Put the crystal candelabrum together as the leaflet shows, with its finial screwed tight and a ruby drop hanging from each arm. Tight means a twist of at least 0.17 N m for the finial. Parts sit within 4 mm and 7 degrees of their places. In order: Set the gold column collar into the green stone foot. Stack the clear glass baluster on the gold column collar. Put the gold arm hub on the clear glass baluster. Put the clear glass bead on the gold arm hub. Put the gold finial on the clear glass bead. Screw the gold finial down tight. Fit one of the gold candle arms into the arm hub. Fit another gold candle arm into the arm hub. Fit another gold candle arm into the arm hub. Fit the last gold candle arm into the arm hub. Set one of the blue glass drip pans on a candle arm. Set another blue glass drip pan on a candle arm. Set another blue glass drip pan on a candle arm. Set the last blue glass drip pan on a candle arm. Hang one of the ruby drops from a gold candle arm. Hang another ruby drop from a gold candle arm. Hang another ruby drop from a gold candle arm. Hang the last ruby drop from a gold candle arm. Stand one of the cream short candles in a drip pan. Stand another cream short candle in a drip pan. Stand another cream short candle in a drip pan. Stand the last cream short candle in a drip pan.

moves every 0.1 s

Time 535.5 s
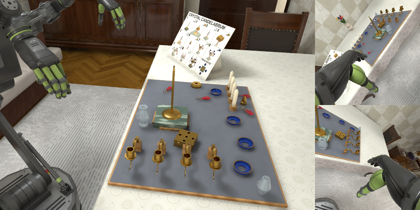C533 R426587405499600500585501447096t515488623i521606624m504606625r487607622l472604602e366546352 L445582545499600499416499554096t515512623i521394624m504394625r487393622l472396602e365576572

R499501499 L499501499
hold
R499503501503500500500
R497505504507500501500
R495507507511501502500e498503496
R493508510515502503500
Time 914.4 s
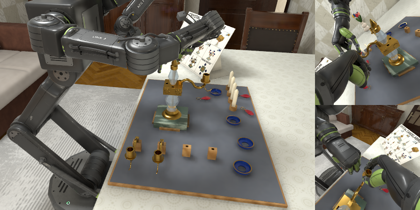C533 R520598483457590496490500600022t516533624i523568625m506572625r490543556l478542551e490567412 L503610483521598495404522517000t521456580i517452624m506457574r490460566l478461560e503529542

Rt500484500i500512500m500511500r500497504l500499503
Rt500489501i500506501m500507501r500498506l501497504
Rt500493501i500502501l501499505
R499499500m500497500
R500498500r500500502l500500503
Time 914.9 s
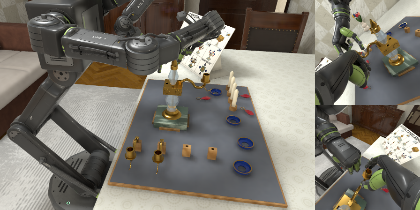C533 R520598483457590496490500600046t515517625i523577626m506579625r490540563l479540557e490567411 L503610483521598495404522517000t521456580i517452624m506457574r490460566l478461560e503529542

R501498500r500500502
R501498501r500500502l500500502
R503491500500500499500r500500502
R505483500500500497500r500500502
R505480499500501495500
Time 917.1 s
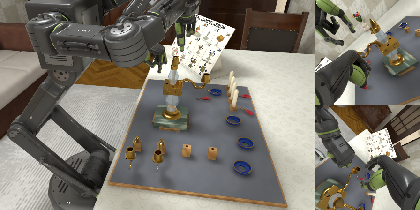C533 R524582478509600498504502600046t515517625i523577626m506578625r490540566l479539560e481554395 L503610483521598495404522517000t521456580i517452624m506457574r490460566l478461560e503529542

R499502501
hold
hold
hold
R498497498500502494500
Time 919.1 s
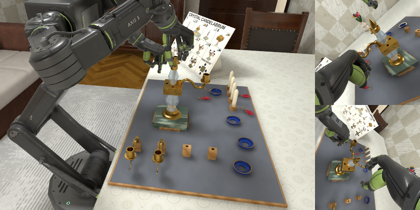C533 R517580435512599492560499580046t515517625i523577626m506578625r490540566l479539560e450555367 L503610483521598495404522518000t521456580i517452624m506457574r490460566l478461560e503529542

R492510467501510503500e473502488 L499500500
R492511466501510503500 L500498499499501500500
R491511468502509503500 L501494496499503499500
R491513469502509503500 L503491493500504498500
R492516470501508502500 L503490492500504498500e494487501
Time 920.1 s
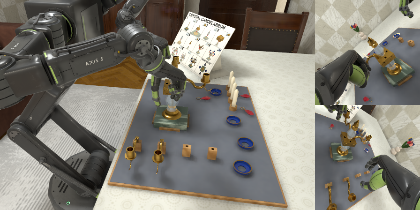C533 R508598402502600497579501561046t515517625i523577626m506578625r490540566l479539560e421561359 L506600474526596490409528530000t521456580i517452624m506457574r490460566l478461560e501524543

R492523476501504501500 L507492490499506498500
R492525476501504501500 L508494490499507498500
R492525476501504501500 L508496490499507499500
R492525477501504500500 L509496489499506499500e497494505
R493526478501503500500 L509497490499506499500
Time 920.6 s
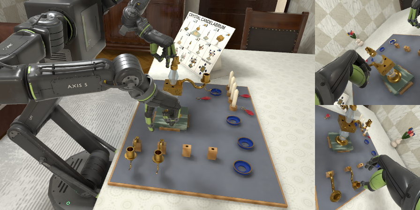C533 R504611389500600499583500555046t515517625i523577626m506578625r490540566l479539560e412562359 L511597467527595486414530540000t521456580i517452624m506457574r490460566l478461560e501523546

R494527481500502501500 L509499491499506498500
R496527487500502501500 L509502493499504499500
R498524493 L509503494500503500500
R498518496 L506503496
R499511498 L503503499
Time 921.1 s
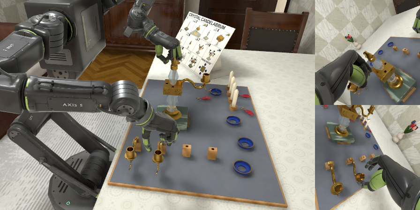C533 R503623383499600500584501554046t515517625i523577626m506578625r490540566l479539560e410563359 L516597464527595484416531545000t521456580i517452624m506457574r490460566l478461560e502525547

R499505500 L500502500499500499500
R499502501
hold
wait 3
R500500502
hold
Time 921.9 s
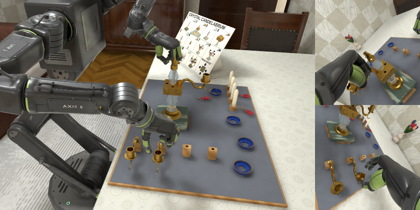C533 R503624383499600499584501554046t515517625i523577626m506578625r490540566l479539560e410563359 L516598463528595484417532545000t521456580i517452624m506457574r490460566l478461560e502526546

hold
hold
L503502500
L506504499
L505505499
L501505500
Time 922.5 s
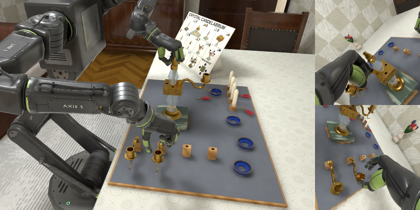C533 R503624383499600499584501554046t515517625i523577626m506578625r490540566l479539560e410563359 L518599463528595484417532545000t521456580i517452624m506457574r490460566l478461560e502527546

L499505501
R499500501 L498504501i500499500
L498505501
L498506501i500498501
L499506501i499496501
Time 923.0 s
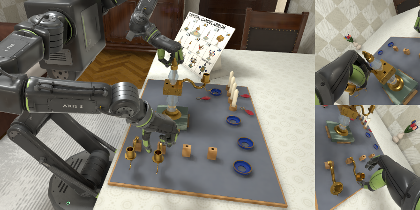C533 R503624383499600499584501554046t515517625i523577626m506578625r490540566l479539560e410563359 L518600462528595483417532545000t521456580i517450625m506457574r490460566l478461560e503528546

L499506501i500499501e498496498
L499506500i500504499
L499507500
L499508501
L498509501i501503499
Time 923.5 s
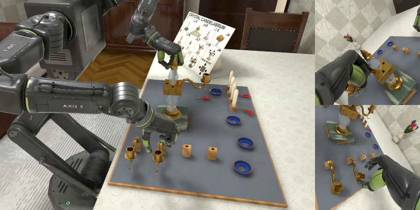C533 R503624383499600499584501554046t515517625i523577626m506578625r490540566l479539560e410563359 L518602462528595484417532545000t521456580i517453624m506457574r490460566l478461560e503529544

L499506501i500501500
L499505501i500501500e502504502
Li499500500
Li500499500
hold
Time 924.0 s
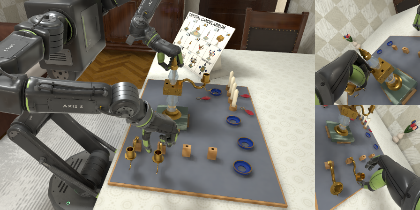C533 R503624383499600499584501554046t515517625i523577626m506578625r490540566l478539560e410563359 L518604462528595484417532545000t521456580i517453624m506457574r490460566l478461560e504531544

hold
L499502501
L499503502
L499503502i499498501
hold
L499503501
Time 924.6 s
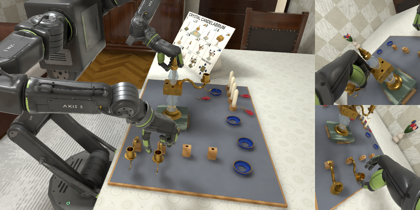C533 R503624383499600499584501554046t515517625i523577626m506578625r490540566l478539560e410563359 L518604462528594483417533545000t521456580i517452624m506457574r490460566l478461560e504531544

hold
Li500499500
Li500501500
L499504502
L499501503
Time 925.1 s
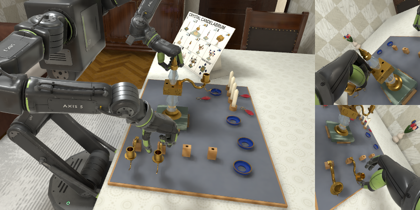C533 R503624383499600499584501554046t515517625i523577626m506578625r490540566l478539560e410563359 L518604462528595483417533545000t521456580i517452624m506456574r490460566l478461560e504531544

L498497504
L498487505500500501500
L497479507
L497476512501501502500
L498476518502501503500
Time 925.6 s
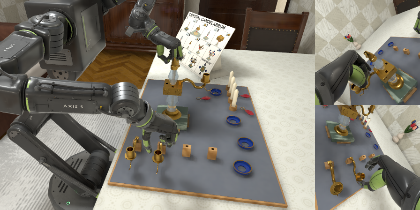C533 R503624383499600499584501554046t515517625i523577626m506578625r490540566l478539560e410563359 L517596465526595484416530545000t521456580i517453624m506457574r490460566l478461560e502526550

L499478523503501504500i500499500e484478530
L500481526503501505500
L501483527503502506500
L502485528503502506500
L504489530503501505500e482492534
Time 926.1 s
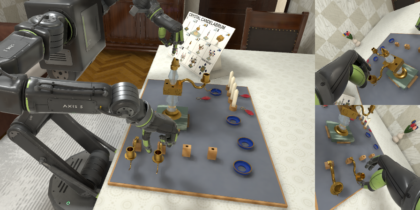C533 R503624383499600499584501554046t515517625i523577626m506578625r490540566l478539560e410563359 L517585479516598489415520549000t521456580i517452624m506457574r490460566l478461560e495520568

L506494531503501504500
L509497532502501504500
L512498533502501504500
L514501532502501503500e486505529
L514503531502501503500
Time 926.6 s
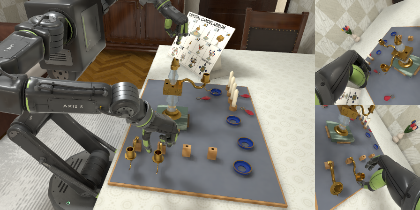C533 R503624383499600499584501554046t515517625i523577626m506578625r490540566l478539560e410563359 L523583495509599493415512552000t521456580i517452624m506457574r490460566l478461560e488523586

L514502532502501503500
L514502533502501503500
L514502533502501502500
L513502532502501502500e486508519
L513502531502501503500
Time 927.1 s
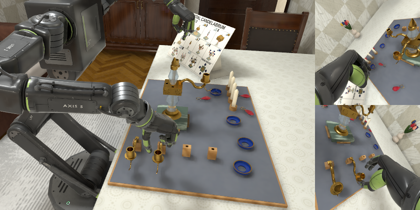C533 R503624383499600499584501554046t515517625i523577626m506578625r490540566l478539560e410563359 L530584512504600496416505554000t521456580i517452624m506457574r490460566l478461560e481529599

L513502530502501503500
L512502528502501503500
L510502524
L507501517501500501500
L504501511501500501500
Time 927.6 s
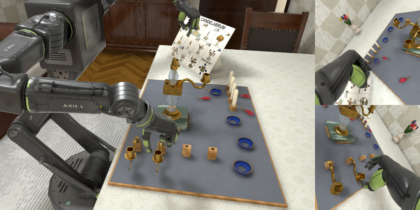C533 R503624383499600499584501554046t515517625i523577626m506578625r490540566l478539560e410563359 L537584526499600499416500555000t521456580i517452624m506457574r490460566l478461560e477534605

L501501505
hold
hold
R499502501
R500503501t500502499i500499499
R500506501t500501500i500499500m500498501
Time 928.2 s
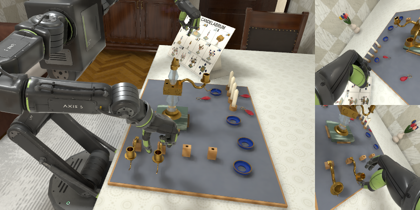C533 R503624383499600499584501554045t516517625i523577625m506578625r490540566l478539560e410563359 L537585527499600499416499555000t521456580i517452624m506457574r490460566l478461560e477535606

R499509501m501500500
R499512501t500506500i500497500m500498500r500500499l500500499
R500512500t499502500m500497500r500500499l501500500
R500511500t500507499i500496499m500495499l501500499
R499510500t500499500i500499500m500498500r500500501l500499500
